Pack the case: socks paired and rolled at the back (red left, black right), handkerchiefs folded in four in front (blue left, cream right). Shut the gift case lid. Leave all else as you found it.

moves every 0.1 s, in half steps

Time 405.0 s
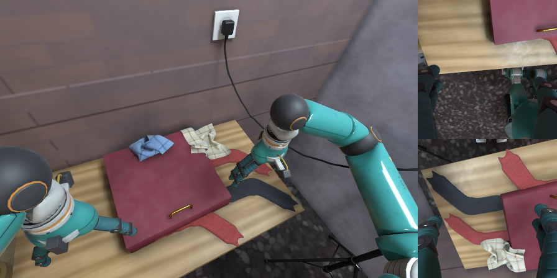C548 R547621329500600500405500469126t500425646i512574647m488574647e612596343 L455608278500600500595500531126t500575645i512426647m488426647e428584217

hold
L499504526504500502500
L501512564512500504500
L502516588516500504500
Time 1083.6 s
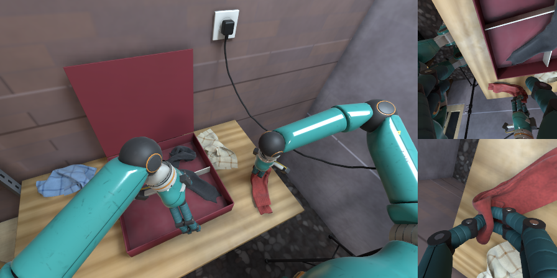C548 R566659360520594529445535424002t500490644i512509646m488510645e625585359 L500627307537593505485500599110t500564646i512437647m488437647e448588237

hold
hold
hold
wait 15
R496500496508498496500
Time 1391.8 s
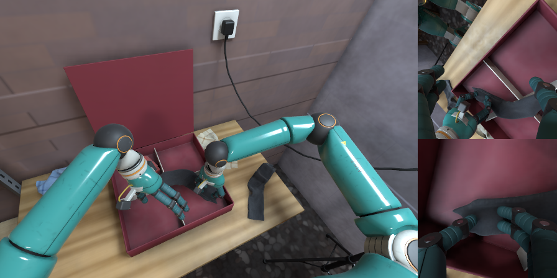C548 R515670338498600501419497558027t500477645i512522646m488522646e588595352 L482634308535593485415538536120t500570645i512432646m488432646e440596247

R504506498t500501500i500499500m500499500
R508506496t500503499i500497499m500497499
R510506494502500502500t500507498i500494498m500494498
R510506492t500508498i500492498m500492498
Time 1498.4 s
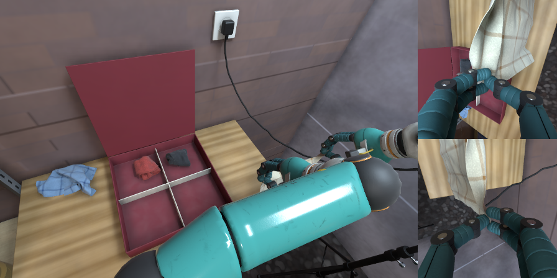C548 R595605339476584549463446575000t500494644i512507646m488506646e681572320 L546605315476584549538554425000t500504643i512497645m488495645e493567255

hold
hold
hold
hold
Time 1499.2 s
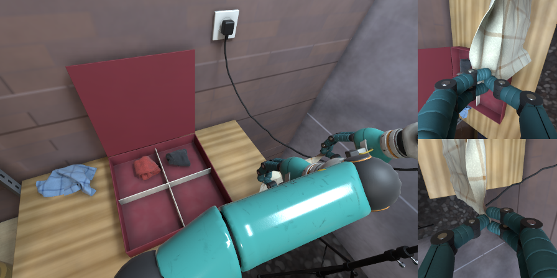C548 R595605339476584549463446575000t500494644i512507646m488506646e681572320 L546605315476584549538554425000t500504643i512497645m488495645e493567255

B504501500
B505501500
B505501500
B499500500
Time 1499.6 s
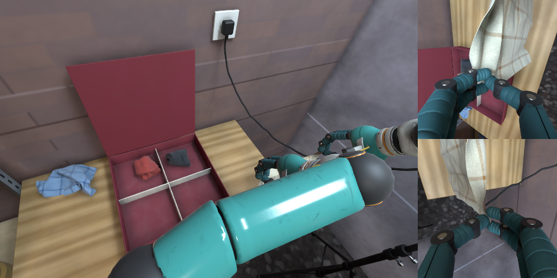C548 R593605341476584549463446575000t500494644i512507646m488506646e680572321 L545605317476584549538554425000t500504643i512497645m488495645e492568256

hold
hold
hold
hold
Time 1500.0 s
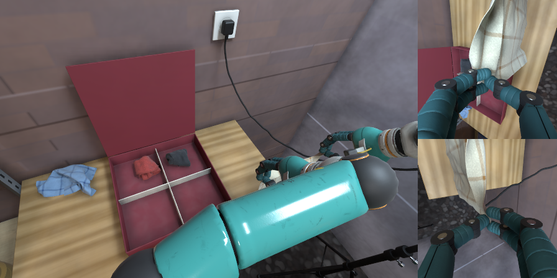C548 R594605340476584549463446575000t500494644i512507646m488506646e680572320 L545605316476584549538554425000t500504643i512497645m488495645e493567255

hold
hold
hold
hold
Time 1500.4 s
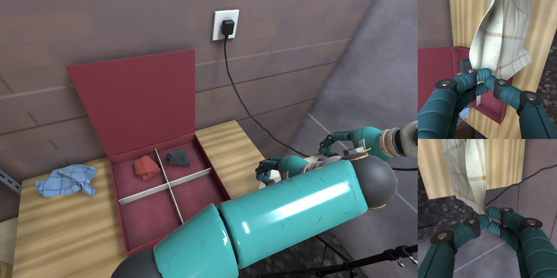C548 R594605340476584549463446575000t500494644i512507646m488506646e680572320 L545605316476584549538554425000t500504643i512497645m488495645e493567256

hold
hold
hold
hold
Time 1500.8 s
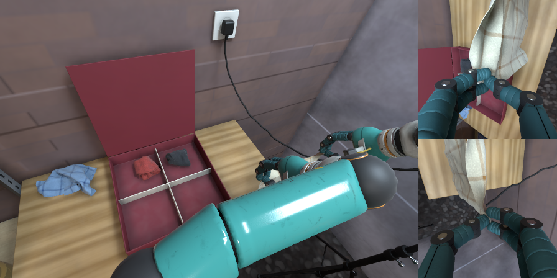C548 R594605340476584549463446575000t500494644i512507646m488506646e680572320 L545605316476584549538554425000t500504643i512497645m488495645e493567256

hold
hold
hold
hold
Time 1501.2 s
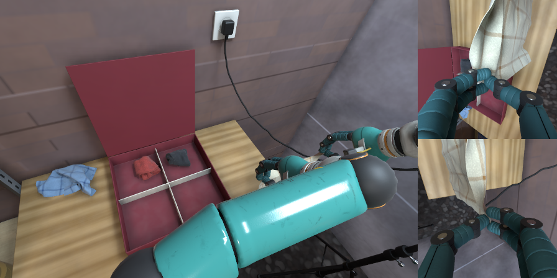C548 R594605340476584549463446575000t500494644i512507646m488506646e680572320 L545605316476584549538554425000t500504643i512497645m488495645e493567256

hold
hold
hold
hold
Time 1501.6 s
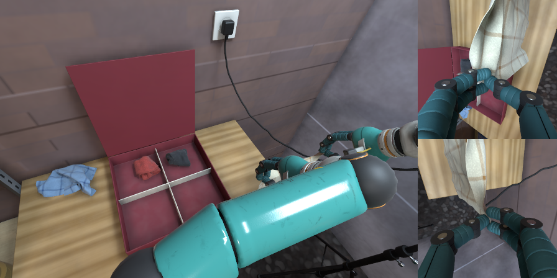C548 R594605340476584549463446575000t500494644i512507646m488506646e680572320 L545605316476584549538554425000t500504643i512497645m488495645e493567256

hold
hold
hold
hold
hold
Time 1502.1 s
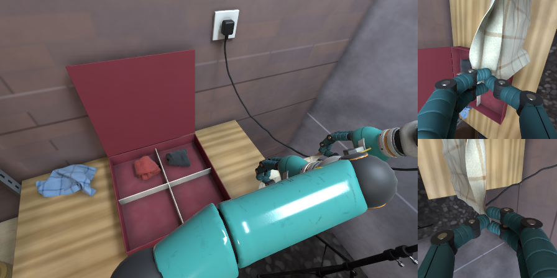C548 R594605340476584549463446575000t500494644i512507646m488506646e680572320 L545605316476584549538554425000t500504643i512497645m488495645e493567256

R504510502490500496500 L504510502490500496500
R508522506480500492500 L508522506480500492500
R510530510478500488500 L508528508478500490500
R510530510478500488500 L508528508478502490500
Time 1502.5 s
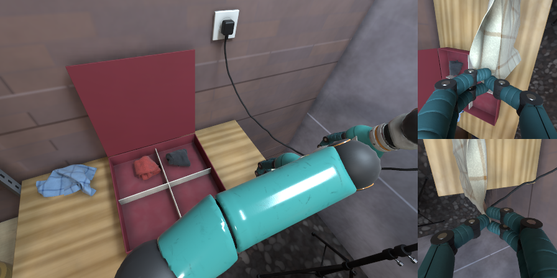C548 R596610341482591537459459582000t500494644i512507646m488506646e679573322 L547610317481591537541542419000t500504643i512497645m488495645e494570258

R508528506484500492500 L506528504482502492500
R506526506490500496500 L504528504490500494500
R506526506492500496500 L504528504492500496500
R504528508492500496500 L502530506492500496500
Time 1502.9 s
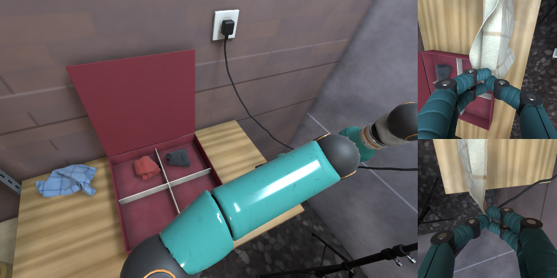C548 R597616342486595529458467585000t500494644i512507646m488506646e678576323 L548616318486595529542532415000t500504643i512497645m488495645e494574261

R498532514 L498532512
R492532522 L492534520
R489528526 L487528524
R487524526 L487524526
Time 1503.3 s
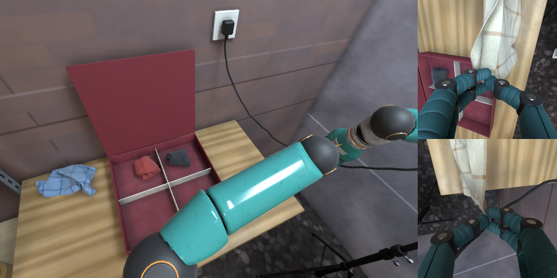C548 R595622347486595528458469585000t500494644i512507646m488506646e677579325 L546623322486595528542531415000t500504643i512497645m488495645e494578263

R487524526 L489522526
R487524526e488504506 L489524524e500508504
R487524526 L487524526
R487524526 L485524526
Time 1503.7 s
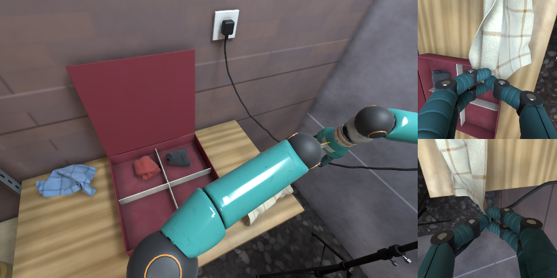C548 R592627353486595528458469585000t500494644i512507646m488506646e674580326 L543628328486595528542531415000t500504643i512497645m488495645e494580264

R487526526 L485526526
R487526526 L487526526
R487526526 L487526526
R489526526 L487526524
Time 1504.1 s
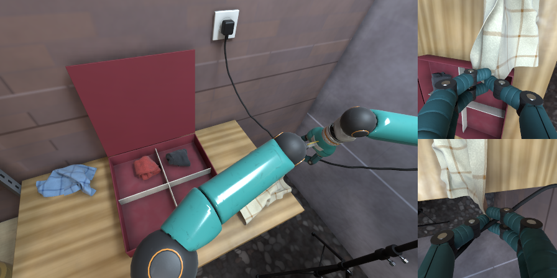C548 R589633359486595528458469585000t500494644i512507646m488506646e671583328 L540634334486595528542531415000t500504643i512497645m488495645e494584266

R489526526 L487526524
R488526522 L489524524
R492516514 L494516516
R498504506
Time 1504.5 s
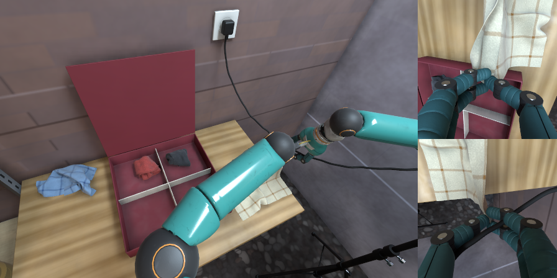C548 R587638363486595528458469585000t500494644i512507646m488506646e668586330 L538638338486595528542531415000t500504643i512497645m488495645e494587268

hold
hold
hold
hold
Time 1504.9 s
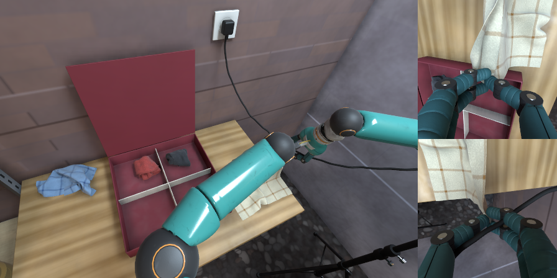C548 R587637363486595528458469585000t500494644i512507646m488506646e669586330 L538638338486595528542531415000t500504643i512497645m488495645e494587268

L500498500
hold
L502498498
L502498498
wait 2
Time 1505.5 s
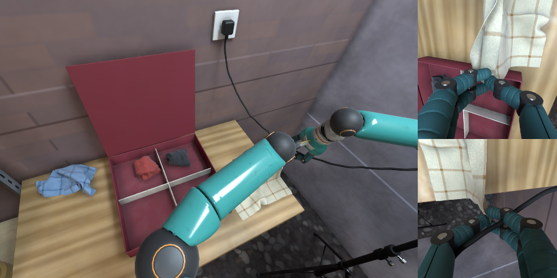C548 R587637363486595528458469585000t500494644i512507646m488506646e669586330 L538638337486595528542531415000t500504643i512497645m488495645e494587268

R496500510 L494500510
R490502520 L490500522
R485504526 L485502526
R487502526 L485502526
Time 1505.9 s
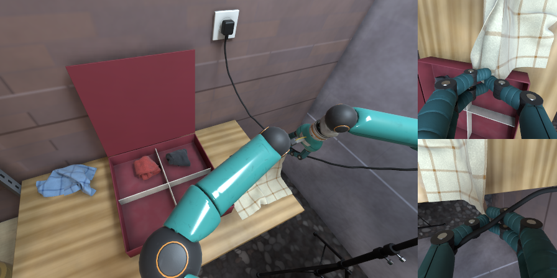C548 R585638367486595528458469585000t500494644i512507646m488506646e666586331 L536638342486595528542531415000t500504643i512497645m488495645e495588269

R487500526 L485502526
R487500526 L487502526
R485502526e478498504 L487502526
R485502526e476496503 L487502526
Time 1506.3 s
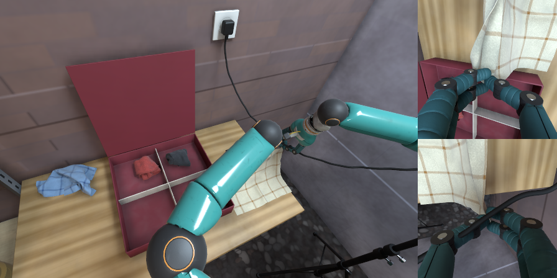C548 R582638373486595528458469585000t500494644i512507646m488506646e662587332 L533638347486595528542531415000t500504643i512497645m488495645e497589270

R487500526 L487502526
R489504524 L487502524
R494502516 L492502516
hold
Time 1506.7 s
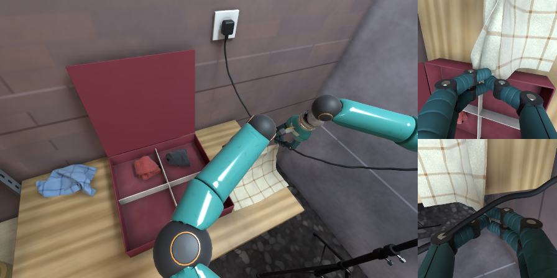C548 R580638377486595528458469585000t500494644i512507646m488506646e658587332 L531639352486595528542531415000t500504643i512497645m488495645e499590272

hold
hold
hold
hold
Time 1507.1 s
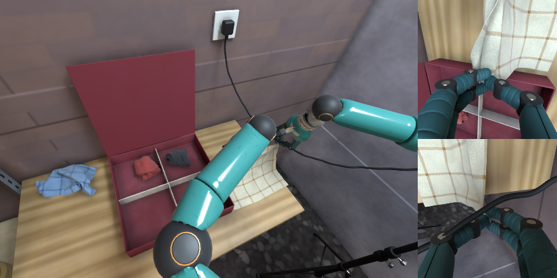C548 R580638377486595528458469585000t500494644i512507646m488506646e658587332 L531639352486595528542531415000t500504643i512497645m488495645e500590272

hold
hold
hold
hold
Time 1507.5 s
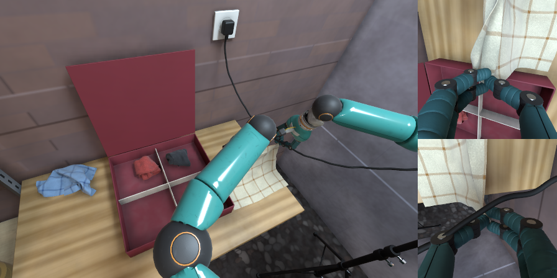C548 R580638377486595528458469585000t500494644i512507646m488506646e658587332 L531639352486595528542531415000t500504643i512497645m488495645e499590272

hold
hold
hold
hold
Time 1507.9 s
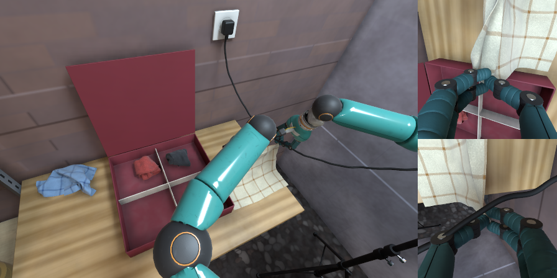C548 R581638377486595528458469585000t500494644i512507646m488506646e658587332 L531639352486595528542531415000t500504643i512497645m488495645e499590272

hold
hold
hold
hold
R500512502 L500510502
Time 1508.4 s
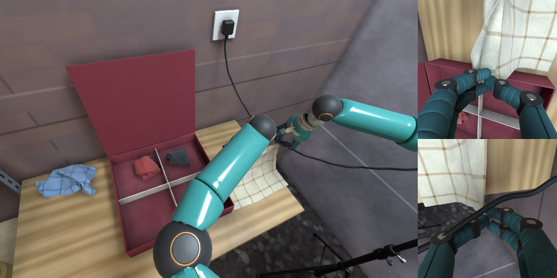C548 R581638377486595528458469585000t500494644i512507646m488506646e658587332 L531639352486595528542531415000t500504643i512497645m488495645e499590272

R498522504 L498520506
R496526506 L498526508e502506502
R496526508 L496526508
R496526508 L496524508
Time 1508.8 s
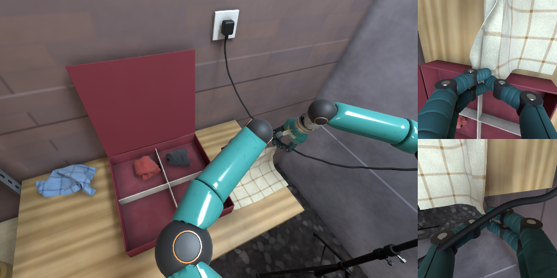C548 R580644378486595528458469585000t500494644i512507646m488506646e657590333 L531644353486595528542531415000t500504643i512497645m488495645e500592273

R496522508 L494522508
R496522508 L496522510
R496522506 L498522506
R502520494 L504520494502500500500
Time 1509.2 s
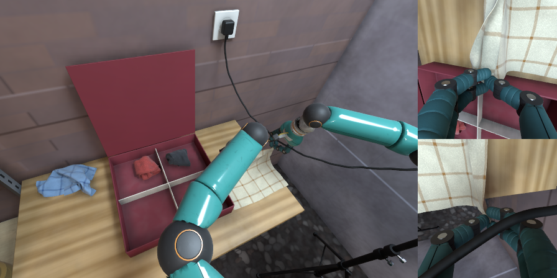C548 R579649379486595528458469585000t500494644i512507646m488506646e656593334 L530649355486595528542531415000t500504643i512497645m488495645e500595274

R510518478502500502500 L508518480504500502500
R515516470504500502500 L513516472504500502500
R515514470504500502500e530494495 L515516470504500502500
R515516470504500502500 L515518468504500502500
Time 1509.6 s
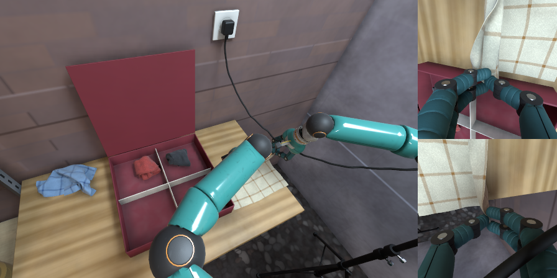C548 R582652374485594530458466584000t500494644i512507646m488506646e661593333 L532652350485594531541534416000t500504643i512497645m488495645e497596271

R515516470504500502500 L515518468504500502500
R515522470504500502500 L515518470504500502500
R515522472506500504500 L515520472504500502500
R513524472506500504500 L513524472506500502500
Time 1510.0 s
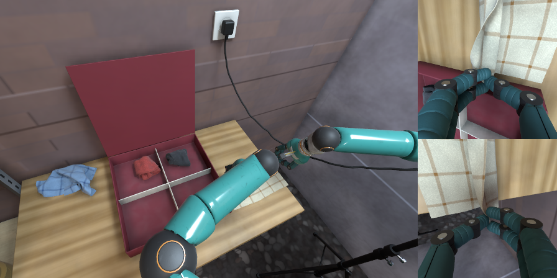C548 R585656368483592534459462583000t500494644i512507646m488506646e667594332 L535656343483593534541538417000t500504643i512497645m488495645e494597269

R511522476504500502500 L511522474506500502500e492500494
R506514486 L506514484
R502504496502500500500
L500502500
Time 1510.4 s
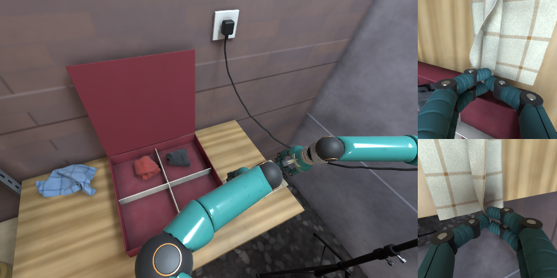C548 R586659365482591536459459582000t500494644i512507646m488506646e670594332 L537659340483591537540541418000t500504643i512497645m488495645e492597268

hold
hold
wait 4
R504510492502500502500 L502512492502500502500
R508520486506500502500 L504522484506500504500
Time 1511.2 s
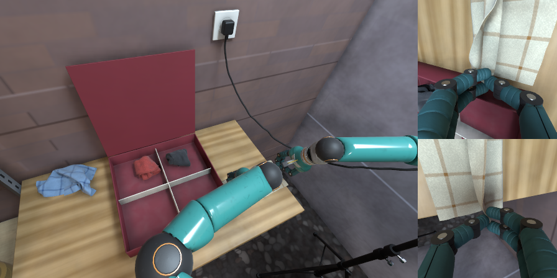C548 R586660364481591537460459582000t500494644i512507646m488506646e670595332 L537660339482591537540541418000t500504643i512497645m488495645e492598268

R510524484506500502500 L506526482506500504500
R508522482506500504500 L506524484506500502500
R508522484506500504500 L506522486506500502500
R508524486506500502500 L506522486506498504500
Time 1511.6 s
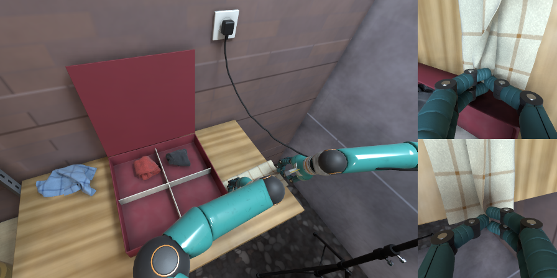C548 R588665360479589541461454580000t500494644i512507646m488506646e673597331 L538666336480589541539546420000t500504643i512497645m488495645e491600268

R508522488506500502500 L508522486506500504500
R506520488506500504500e506504498 L506520486506500502500
R504512492 L504512490
L502504496502500500500
